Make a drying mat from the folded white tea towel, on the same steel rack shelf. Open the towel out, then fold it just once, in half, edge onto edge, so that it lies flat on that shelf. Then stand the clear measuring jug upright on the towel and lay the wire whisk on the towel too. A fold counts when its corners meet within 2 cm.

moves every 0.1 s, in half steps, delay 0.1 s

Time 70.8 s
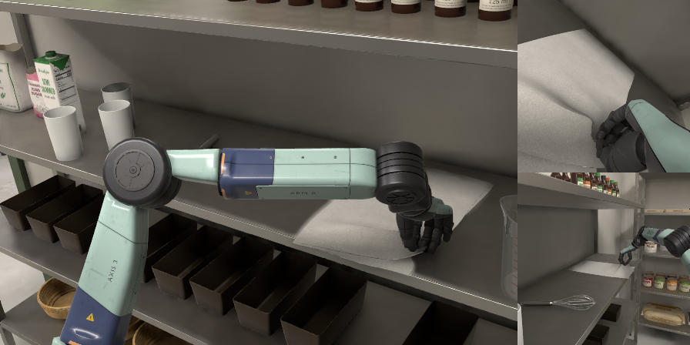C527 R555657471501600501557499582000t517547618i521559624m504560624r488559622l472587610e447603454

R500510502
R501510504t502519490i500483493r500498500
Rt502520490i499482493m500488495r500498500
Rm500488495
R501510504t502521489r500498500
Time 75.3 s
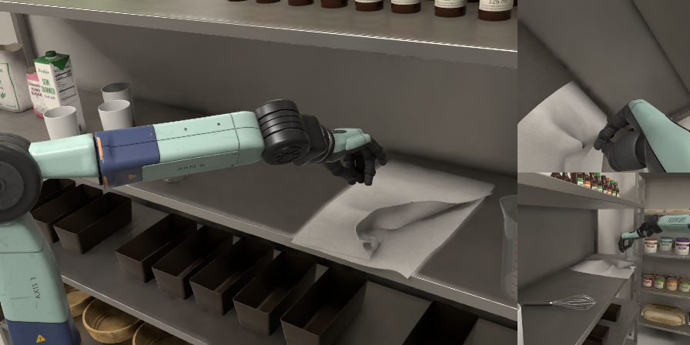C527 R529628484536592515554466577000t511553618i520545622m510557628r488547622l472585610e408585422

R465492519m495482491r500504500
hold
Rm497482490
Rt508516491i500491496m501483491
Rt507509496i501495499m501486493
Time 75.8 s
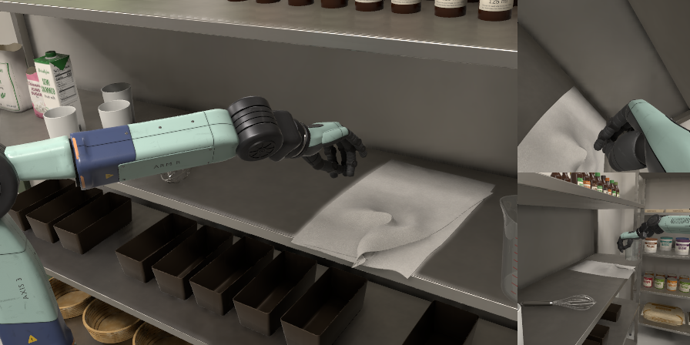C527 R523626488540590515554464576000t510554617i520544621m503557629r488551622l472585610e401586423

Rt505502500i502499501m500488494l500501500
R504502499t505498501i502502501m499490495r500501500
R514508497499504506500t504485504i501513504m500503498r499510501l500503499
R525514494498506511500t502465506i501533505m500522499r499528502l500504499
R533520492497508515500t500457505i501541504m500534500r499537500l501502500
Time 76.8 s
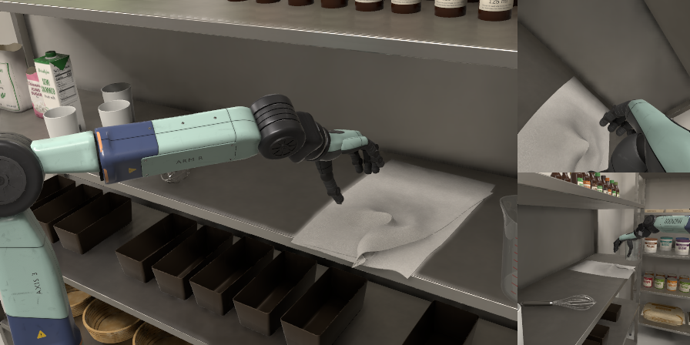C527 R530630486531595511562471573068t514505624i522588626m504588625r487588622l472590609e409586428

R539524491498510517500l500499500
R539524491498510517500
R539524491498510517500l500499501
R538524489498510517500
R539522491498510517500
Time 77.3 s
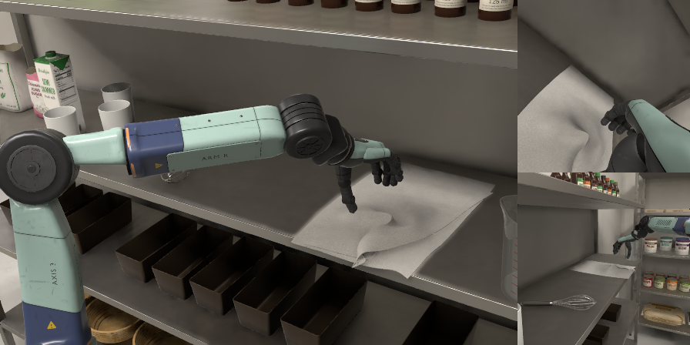C527 R537635484520598508570480569070t515504624i521589625m504589625r487590621l472590608e416590439

R537524489498508517500l500501500
R537524491498508517500
R535526492495508515500
R531526493495506514500
R526528496495506512500
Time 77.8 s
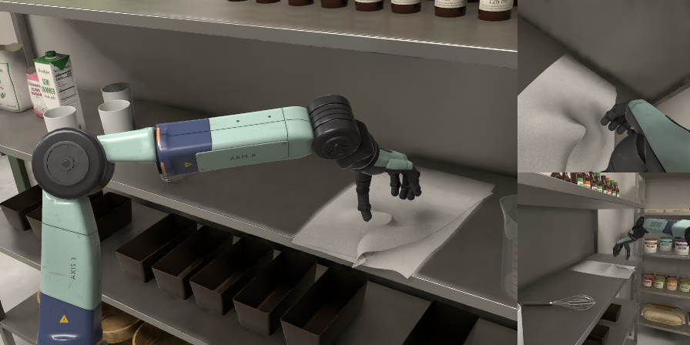C527 R544640482509599505575490565070t515504624i521589625m504589625r487590621l472591609e426594448

R521528495496504509500
R518528498496502507500
R516528498496500507500
R514524499
R510518498
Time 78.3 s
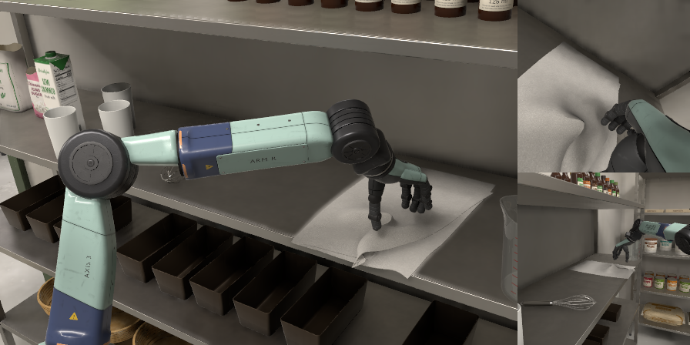C527 R548645481503600502577497563070t515504624i521589625m504589625r487590621l472591609e432598452

hold
hold
hold
R498520500498504500500
R496538501498508500500
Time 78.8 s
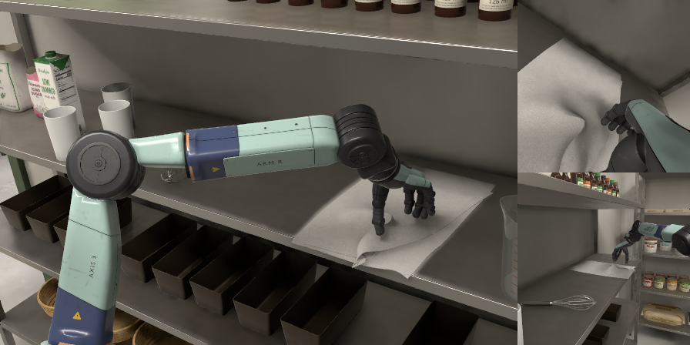C527 R549647481501600501577499563070t515504624i521589625m504589625r487590621l472591609e434599453

R497548503
R498546500
R498532500
R500518500500502500500
hold
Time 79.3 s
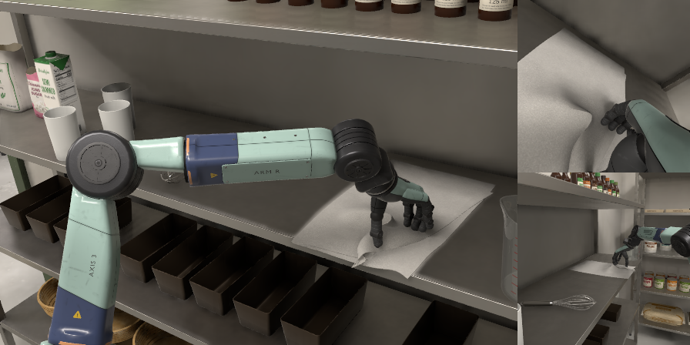C527 R549655481501600500579499561070t515504624i521589625m504589625r487590621l472591609e433600455

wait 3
Rt501500501
R500506500
R500510500t501501501
R500512500
R500512500
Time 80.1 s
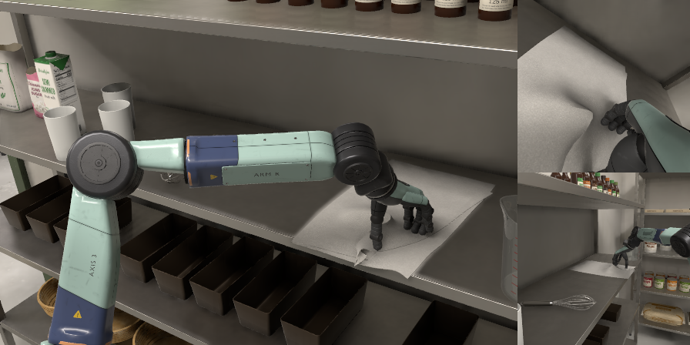C527 R549656481501600500580499560070t515504625i521589625m504589625r487590621l472591609e433600456

hold
hold
hold
hold
R500508500500498502500
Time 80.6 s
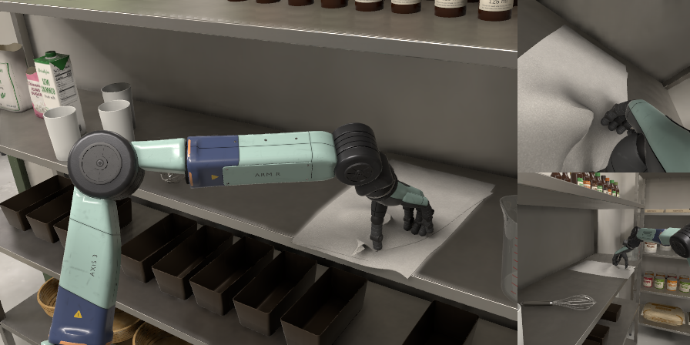C527 R549656481500600500580500560070t515504625i521589625m504589625r487590621l472591609e433600456

hold
hold
Rt500501499m501500501
hold
hold
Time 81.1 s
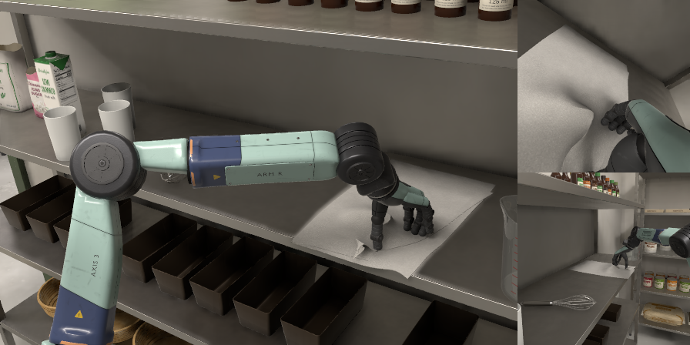C527 R549656481499600499579501561070t515504625i521589625m504589625r487590621l472591609e434600456

Rt500502500
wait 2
Rm501501501
Rt499502501
Rt499507501i500496500m500497501r500496500l500497500
R500508502i500494500m500495500r500495500l500495500
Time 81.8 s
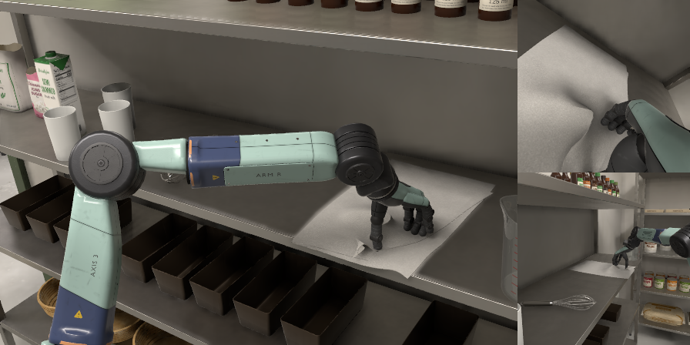C527 R549656481500600500579500561070t515504624i521589625m504589625r487590621l472591609e434600456

R503508503t500505500i500494500r500495500l500496500
R505508505t500504500i500494500m500495500r500495500l499500499
R508508506i500495500m500495500r500495500l499503498
R508508506t500505500i500495500m500495500r500495500
R508508506i500495500m500495500r500495500l499508498
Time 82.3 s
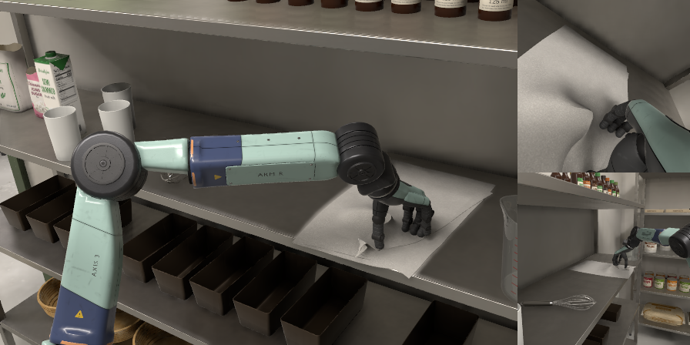C527 R549656482499600500579501561061t515506624i521581625m504584625r487583621l473582611e435601456

R508508506t500505500i500495500m500495500r500495500
R508508506t501506500i500495500m500495500r500495500
R508510506i500495500m500496500r500495500
R508510506t501502500i500495500m500496500r500495500
R508508506i500495500m500496500r500495500
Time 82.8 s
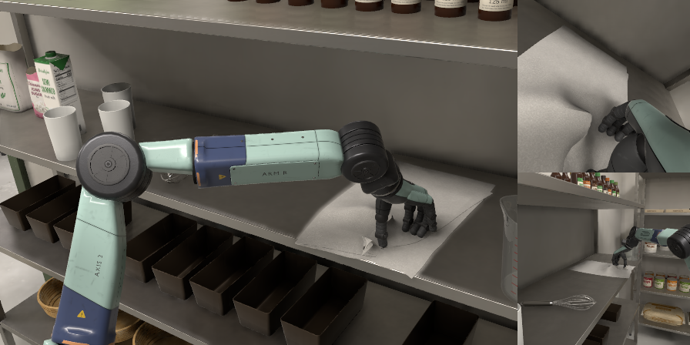C527 R551656483499600500579501561053t515507624i521574625m504577625r487575621l472590609e436602457

R508508506i500495500m500496500r500495500
R508510506t500503500i500495500m500496500r500495500
R508510506i500495500m500496500r500495500
R508508506i500495500m500496500r500495500
R508508506i500496500r500495500
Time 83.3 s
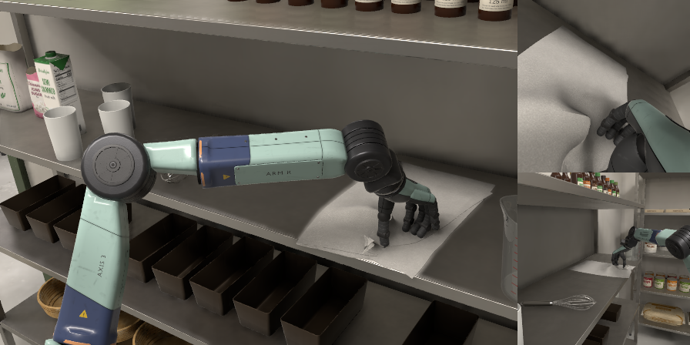C527 R552656484499600500579501561050t515504624i521567625m504571625r487567621l472590609e438603458

R508510506i500495500m500496500r500495500
R508510506i500496500r500495500
R508510506i500496500m500496500r500495500
R508508506i500496500r500495500
R508508506i500496501m500497501r500495500
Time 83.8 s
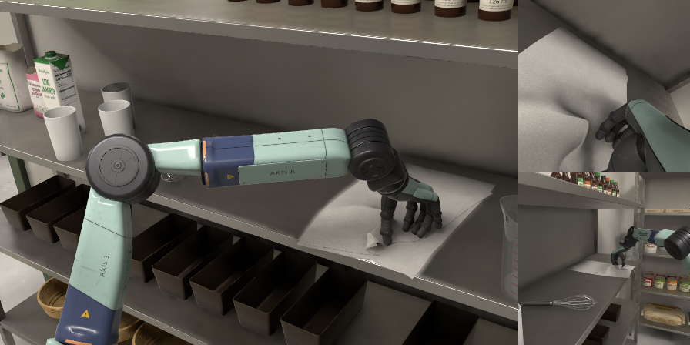C527 R554656485499600500579501561044t514504624i521560625m504566625r487560622l472590609e439604459

R508508506i500497501m500497501r500495500
R508510506i500496501m500497501r500495500
R508510506i500495500m500496500r500495500
Ri500495500m500496501r500495500
Ri500495499m500496500r500495500
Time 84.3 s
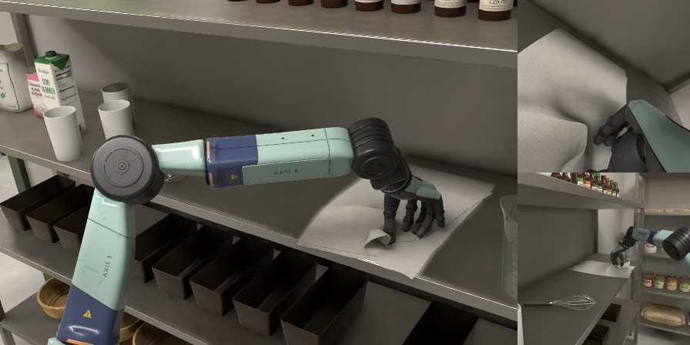C527 R555656486500600500579500561034t514506624i521552625m504559625r488552622l472590609e440604459

Rm500496500
R500508500m500496500
hold
Rt501511500m500501500
Rt502528497i499492496m500497498l501499500
